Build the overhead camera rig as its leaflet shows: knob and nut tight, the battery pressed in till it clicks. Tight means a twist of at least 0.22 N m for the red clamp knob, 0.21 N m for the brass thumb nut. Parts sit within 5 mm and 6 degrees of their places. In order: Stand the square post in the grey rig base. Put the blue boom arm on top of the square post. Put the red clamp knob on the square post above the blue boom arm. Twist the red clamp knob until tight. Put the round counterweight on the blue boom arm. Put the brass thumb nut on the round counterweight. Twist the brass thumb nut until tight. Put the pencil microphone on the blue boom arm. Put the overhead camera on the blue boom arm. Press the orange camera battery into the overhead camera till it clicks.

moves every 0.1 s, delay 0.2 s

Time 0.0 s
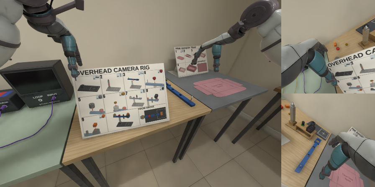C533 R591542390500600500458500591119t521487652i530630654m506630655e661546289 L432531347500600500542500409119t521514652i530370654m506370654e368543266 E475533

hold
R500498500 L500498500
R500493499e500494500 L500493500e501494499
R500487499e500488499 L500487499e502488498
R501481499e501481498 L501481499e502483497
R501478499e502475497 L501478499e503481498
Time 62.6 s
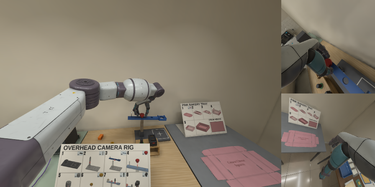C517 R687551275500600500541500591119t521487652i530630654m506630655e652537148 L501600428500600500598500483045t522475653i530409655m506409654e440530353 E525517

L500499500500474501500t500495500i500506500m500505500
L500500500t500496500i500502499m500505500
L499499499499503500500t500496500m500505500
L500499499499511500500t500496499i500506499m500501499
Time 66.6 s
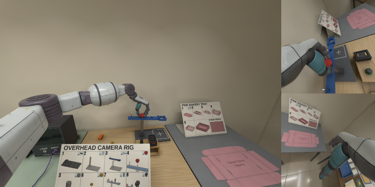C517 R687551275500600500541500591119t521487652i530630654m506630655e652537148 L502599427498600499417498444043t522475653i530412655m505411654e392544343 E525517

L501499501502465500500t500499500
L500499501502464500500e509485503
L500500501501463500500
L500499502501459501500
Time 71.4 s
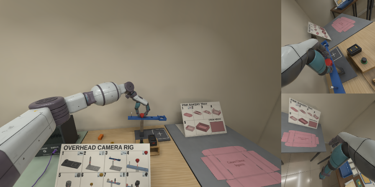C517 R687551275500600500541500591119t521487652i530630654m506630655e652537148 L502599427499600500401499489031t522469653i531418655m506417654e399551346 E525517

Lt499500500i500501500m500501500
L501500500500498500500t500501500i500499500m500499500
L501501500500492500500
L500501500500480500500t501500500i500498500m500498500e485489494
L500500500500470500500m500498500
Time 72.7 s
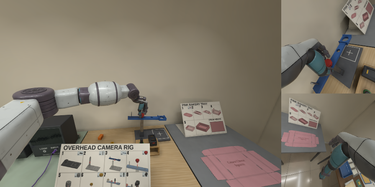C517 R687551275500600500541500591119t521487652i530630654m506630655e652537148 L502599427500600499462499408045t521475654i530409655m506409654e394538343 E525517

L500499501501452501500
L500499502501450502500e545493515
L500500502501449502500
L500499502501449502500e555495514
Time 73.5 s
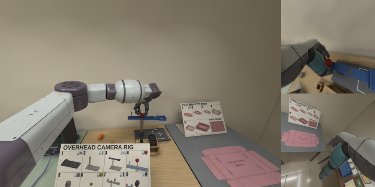C517 R687551275500600500541500591119t521487652i530630654m506630655e652537148 L501599428501600500587499451045t521475653i530409655m506409654e429533353 E525517

L499498499500449502500t500497500i500505500m500503500e562482498
L499498500500450502500t500493500i500506500m500505500e555500498
L500497500500459501500t500495500i500506500m500505500e542507499
L499499500499478501500t500496500i500506500m500505500
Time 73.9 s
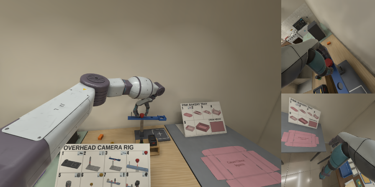C517 R687551275500600500541500591119t521487652i530630654m506630655e652537148 L501599428499600501597501524040t521472653i530413655m506412654e452528353 E525517

L499500500499495501500t500496500i500502500m500505500
L500499500500504500500t500498499i500502499m501500500
L500500500500514500500t501493498i500505498m500500499
L500500501499531500500t501490498i500508498m500501499e479480498
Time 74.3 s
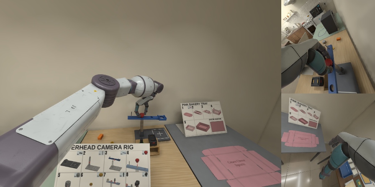C517 R687550275500600500541500591119t521487652i530630654m506630655e652537148 L501598428499600500592501539033t521470654i530416655m506416655e458528352 E525517

L501500501499544500500m500502499
L501499499500549499500t500490498m500503499
L500500499500551499500t500489498i500509498
L500499499500551499500t500488497i500510498
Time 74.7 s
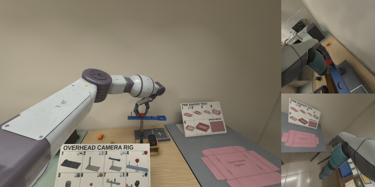C517 R687551275500600500541500591119t521487652i530630654m506630655e652538148 L501599428498600499599502483032t522468653i530416655m506416654e445520351 E525517

L501500499499550499500m500503499e449488492
L501500499499550499500
L501499499500550498500e445497489
L501500499500550498500
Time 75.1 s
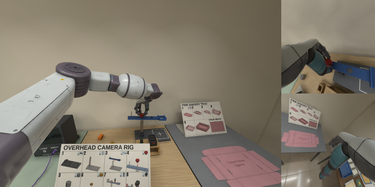C517 R687551275500600500541500591119t521487652i530630654m506630655e652538148 L502599428497600499560501420031t522468653i530417655m505416654e424515348 E525517

L501500498499550498500e448510488
L500500498499547498500
L500500499499544498500e462515490
L500500499499539498500
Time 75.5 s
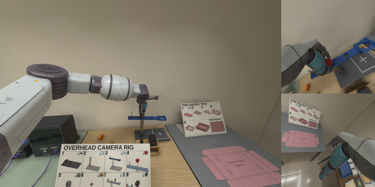C517 R687551275500600500541500591119t521487652i530630654m506630655e652538148 L502599427497600500492499400031t521468653i530417655m505416654e404518343 E525517

L500500500499535498500e480513495
L499500500499533498500
L500500500499532498500
L500500500498531498500e493528503
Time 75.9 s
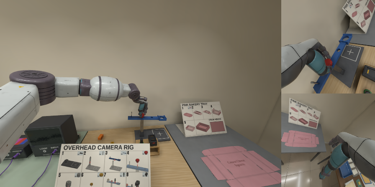C517 R687551275500600500541500591119t521487652i530630654m506630655e652538148 L502599427497600500441499419031t521468653i530417655m505417654e395524341 E525517

Re500498500 L501500501498531499500e497539506
L500500501499533499500e503547508
L500500500499535499500e511549510
L500500500498534499500t502486497i499508498e520543511
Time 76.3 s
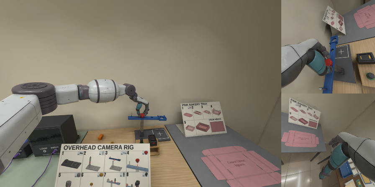C517 R687551275500600500541500591119t521487652i530630654m506630655e652537148 L502599426498600501410499456031t521469653i530418655m505417654e394538343 E525517

L500500500498522499500
hold
hold
L500500499499500501500
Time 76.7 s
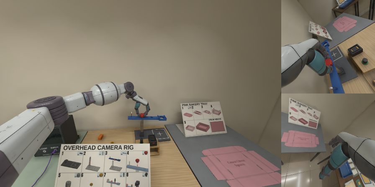C517 R687551275500600500541500591119t521487652i530630654m506630655e652537148 L502599426499600500401499487031t522469653i529418655m505417653e398550346 E525517

hold
hold
L501500501t500490498i500506498m500501500
Lt500497499i500502499
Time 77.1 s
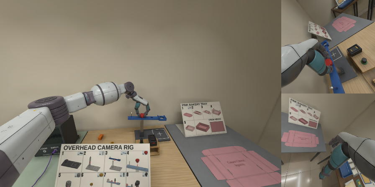C517 R687551275500600500541500591119t521487652i530630654m506630655e652537148 L501599426499600500401499487031t522469653i529418655m505417653e399550346 E525517

L501501500500498500500t500501500i500499500m500499500
L501500500500492500500
L501500500500480500500i500499500m500498500e486491494
L501500500501470500500t501500500i500499500
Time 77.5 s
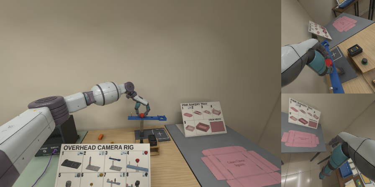C517 R687551275500600500541500591119t521487652i530630654m506630655e652537148 L502599427498600499402498482034t522471653i529417655m505417654e398550346 E525517

L500499500501466500500t501502500i500497500m500497500
L500500500501465500500t500504500i500493500m500495500e487484493
L501500501501465500500m500495501
L501500501502464500500t499502500e499481498
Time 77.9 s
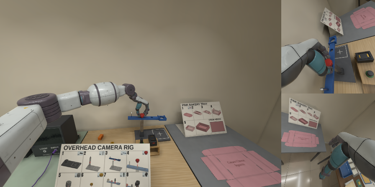C517 R687551275500600500541500591119t521487652i530630654m506630655e652537148 L502599427498600499421498439040t522473653i529413655m505413654e392543343 E525517

L501499501502463500500t499500500
L500499500501463500500m500499500
L500500500501460501500e521488508
L500500502501455501500
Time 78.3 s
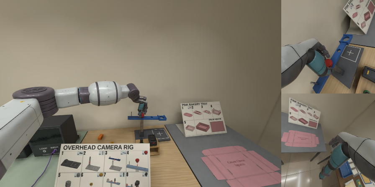C517 R687551275500600500541500591119t521487652i530630654m506630655e652537148 L502599427500600499464499407045t521475653i529409655m505410655e394538343 E525517

L501498502501452501500
L500501501501450502500e546492515
L500500501501450503500
L500499501501449503500e554497513
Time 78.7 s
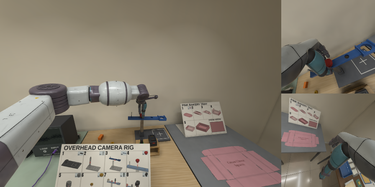C517 R687551275500600500541500591119t521487652i530630654m506630655e652537148 L502600428501600499532499405045t521475653i529409655m505409654e408535348 E525517

L499500500500449502500
L500500500500449502500e557495508
L500502500499449502500e561480503
L500499500500449503500e564475499
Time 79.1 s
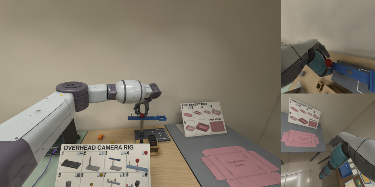C517 R687551275500600500541500591119t521487652i530630654m506630655e652537148 L501600428501600500588499453045t521475653i529409655m505409654e429534353 E525517

L499497500500449502500t500496500i500504500m500503500e560485498
L498498500500449502500t500493500i500507500m500505500e555502498
L498499500500461501500t500495500i500505500e539507499
L500498501499482501500t500501500i500505500m500505500
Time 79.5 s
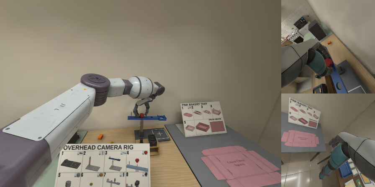C517 R687551275500600500541500591119t521487652i530630654m506630655e651537148 L501600428499600500596501527039t521472653i529412655m505412654e453528353 E525517

L499501499499498501500i501500500m500505500
L501498499500505500500t500499500i500501500m501500500
L500499499500517500500t501492499i500504499m501500499
L501500501499534500500t501487497i500508498m500502498e476478498
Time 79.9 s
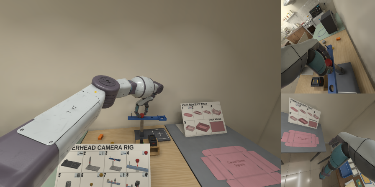C517 R687551275500600500541500591119t521487652i530630654m506630655e652537148 L501599428499600500592501539036t521472653i530415655m506417655e457529352 E525517

L501499501499546500500t500489498m500503499
L501499499500550500500t500490498i500507498m500504499
L501499498500551499500t500489498i500508498
L501499499499550499500t500488497m500504499
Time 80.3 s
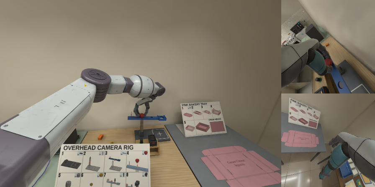C517 R687551275500600500541500591119t521487652i530630654m506630655e652537148 L501600428498600499598502479031t522468653i530417654m506416654e444520351 E525517

L501499500499550499500t500487497i499509498m500505499e447489491
L501499499500550498500
L500499498500551498500e443500489
L500499498499551498500
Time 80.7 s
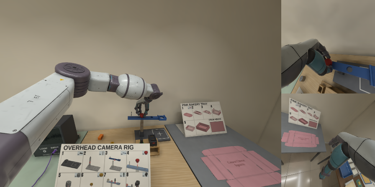C517 R687551275500600500541500591119t521487652i530630654m506630655e652537148 L502599428497600499557501418031t522468653i530417654m506417654e423515348 E525517

L499499499499549498500e448509487
L499499499499546498500
L500499499499543498500e465512490
L500499500499538497500
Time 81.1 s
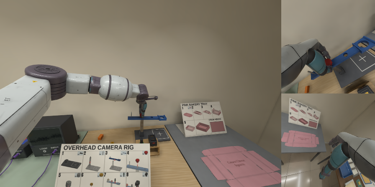C517 R687551275500600500541500591119t521487652i530630654m506630655e652537148 L502600427497600499488499401031t522468653i529417654m505417654e403519343 E525517

L499499500499534497500
L499499500499532498500e485515497
L500499501499532498500
L500499501499532498500e493530504
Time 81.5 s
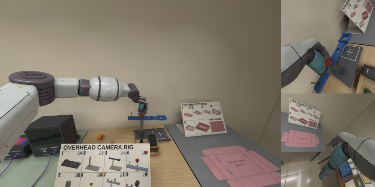C517 R687551275500600500541500591119t521487652i530630654m506630655e652537148 L502600426497600500439498421031t522468653i529417654m505417654e395524341 E525517

Re500500500 L500499500499532499500e497543506
L500499500499533499500e504548508
L499500501498535499500t499487497i500508498e514547510
L499500501498532499500e519540510
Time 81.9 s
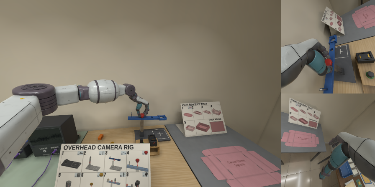C517 R687551275500600500541500591119t521487652i530630654m506630655e652537148 L502599426498600501409498458031t522469653i529418654m505417654e394540343 E525517

L500500500499519499500
L501500500499507500500
hold
hold
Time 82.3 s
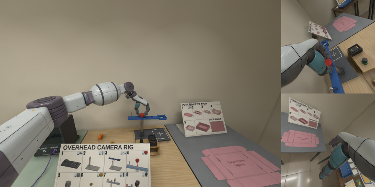C517 R687550275500600500541500591119t521487652i530630654m506630655e652537148 L501599426499600501401499488031t521469653i530418654m505417654e398550346 E525517

Lt499491498i500505499m500502499
Lt500498500i500501500m500501500
L501500500500497500500t500501500i500499500m500499500
L501499500500492500500
L501500501500481500500t500500499i500499500m500499500e487490494
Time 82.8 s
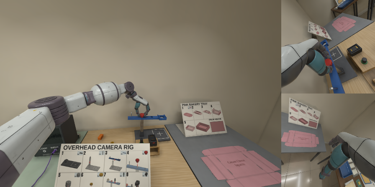C517 R687550275500600500541500591119t521487652i530630654m506630655e652537148 L502599426499600500401499487032t521470653i530417654m505417654e399550346 E525517

L501501501500470500500t501500500i500498500m500498500
L500500500501465500500t501502500i500496500m500496500
L501500499501465500500t501504500i500494500m500494500
L501499500501465500500e494483496
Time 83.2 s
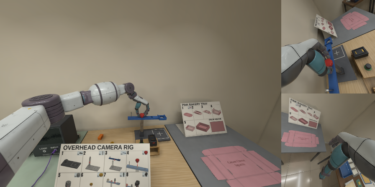C517 R687551275500600500541500591119t521487652i530630654m506630655e652537148 L502599427498600499410498455037t521472653i530416654m505415654e393545343 E525517

L501499501501464500500t500501500i500497500e501479499
L501499501502463500500
L500501500502463501500i500499500
L500499501501460501500e519488507
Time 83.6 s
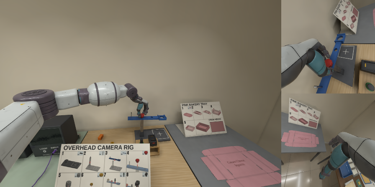C517 R687551275500600500541500591119t521487652i530630654m506630655e652537148 L502599427499600499445498416045t522475653i530410654m505410654e393538343 E525517

L500500502501455501500
L501500501501452501500e539490514
L500501501501450502500
L500499502501449502500e552494515
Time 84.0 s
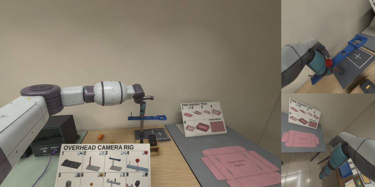C517 R687551275500600500541500591119t521487652i530630654m506630655e652537148 L502600427500600499505499400045t522475653i530409654m505410654e403535347 E525517

L500499501501449502500
L500499500501449503500
L499501499500449503500e557496508
L499502500499450502500e561480504
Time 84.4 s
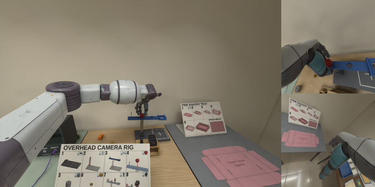C517 R687551275500600500541500591119t521487652i530630654m506630655e652537148 L502599428501600500572499430045t522475653i530409654m505410654e424535352 E525517

L499498500500450502500e563473500
L499497499500449502500t500497500i500503500m500503500e560482497
L499497500500449502500t500493500i500506500m500505500e555500497
L499499500500461501500t500495500i500509500e540508499
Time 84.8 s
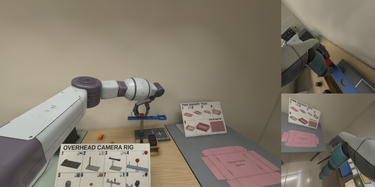C517 R687551275500600500541500591119t521487652i530630654m506630655e651536148 L501600428500600500600500498045t522475653i530409654m505410654e448527352 E525517

L500501500499481501500t500496500i500504500m500505500
L499500500499497501500t500502500i500499500m500505500
L499502499499505500500t500499500i500502500m501500500
L500499500500517500500t500493499i500505499m501500500e487488499
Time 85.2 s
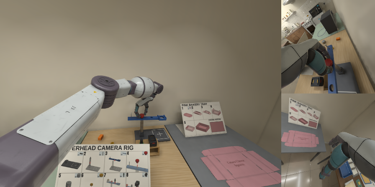C517 R687552276500600500541500591119t521487652i530630654m506630655e652538148 L501600428499600500591501542034t522470653i530416655m505416654e458530352 E525517

L501500501500535500500t500491498i500506499
L502500501500547500500t500493498i500504499m500501499e465474497
L501499500499550499500t499493499i500505499m500502499
L500499499499550499500t499492499i500506499
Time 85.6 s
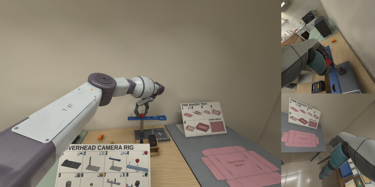C517 R687552275500600500541500591119t521487652i530630654m506630655e651537148 L501600428498600500600502507032t522469653i530417655m506416655e449522352 E525517

L500499500500551499500t500491498i500507498m500503499
L501499500500551499500t500489498i500508498
L501499499500550499500t500488497m500504499e445495490
L500499498500550498500e445497488
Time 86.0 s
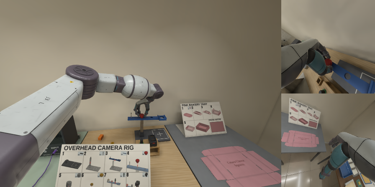C517 R687552276500600500541500591119t521487652i530630654m506630655e652538148 L502601428498600499577501436032t522468653i530417654m506416654e428517349 E525517

L500499498499551498500t500487497i499509498m500505499
L500499499499549498500e449508487
L499499499499546498500
L499499499499542498500
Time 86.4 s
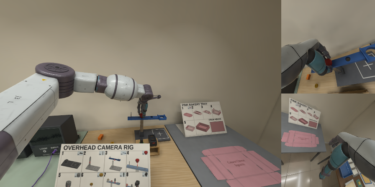C517 R687551275500600500541500591119t521487652i530630654m506630655e652537148 L502600428497600499513500401031t522468653i530417654m506416654e407517344 E525517

L500499500499538498500e473515493
L500499500499534498500
L499499500499533498500e484514496
L499500500499532498500
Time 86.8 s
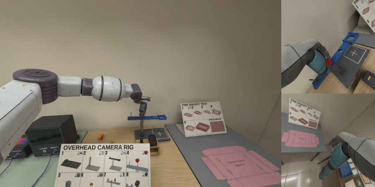C517 R687551275500600500541500591119t521487652i530630654m506630655e652537148 L502599427497600500454498411031t522468653i530418654m505417654e396523341 E525517

L499500501499531498500e492530503
L500500500499532498500e498542506
L499500500498534499500e503547507
L499500501498536499500e515548511
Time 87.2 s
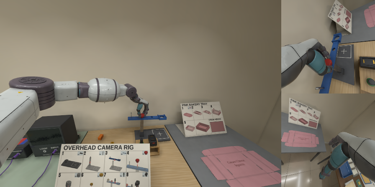C517 R687551275500600500541500591119t521487652i530630654m506630655e652537148 L502599426498600501419499442031t522468653i530418654m505417654e393534342 E525517

L500500501498533499500e521542511
L500500500499520499500
L500500500499507500500
hold
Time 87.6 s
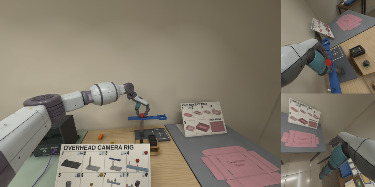C517 R687551275500600500541500591119t521487652i530630654m506630655e652537148 L502600426499600500401499486031t522469653i530418654m505417654e398550346 E525517

hold
L501500500500501500500t499490498i500506499m500502499
Lt500497500i500502500m500501500
L501500500500497500500t500501500i500499500m500499500
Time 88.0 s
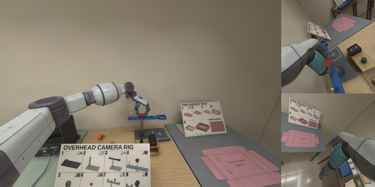C517 R687551275500600500541500591119t521487652i530630654m506630655e652537148 L501600426499600500401499489031t522469653i530418654m505417654e399550346 E525517

L501500500500492500500
L501500500500481500500i500499500m500499500e488490495
L500500500500470500500t501500500i500498500m500498500
L500499500501465500500t501502500i500496500m500496500
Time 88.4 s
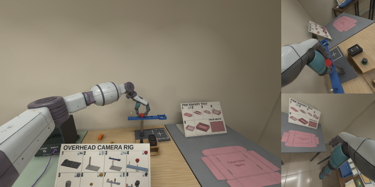C517 R687551275500600500541500591119t521487652i530630654m506630655e652537148 L502600426499600500402499480034t522472653i530417655m505416654e397549345 E525517

L500500499501464500500t500505500i500493500m500494500e486486493
L501499500501464500500
L501500501501465500500t499502500e499480498
L501499501502464500500
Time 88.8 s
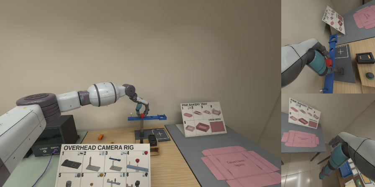C517 R687551275500600500541500591119t521487652i530630654m506630655e652537148 L502600427498600499424498434043t522474653i530412655m505411654e392543343 E525517

L501499500502464500500t499499500
L501500500501461501500e518490507
L500500502501456501500
L500500502501452502500e536491513
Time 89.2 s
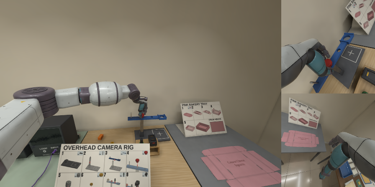C517 R687551275500600500541500591119t521487652i530630654m506630655e652537148 L502600427500600499469499405045t521475653i530410655m505410654e396537344 E525517

L500500502501450502500
L501499502501449502500e552492515
L500499502501449502500
L499499501500449503500
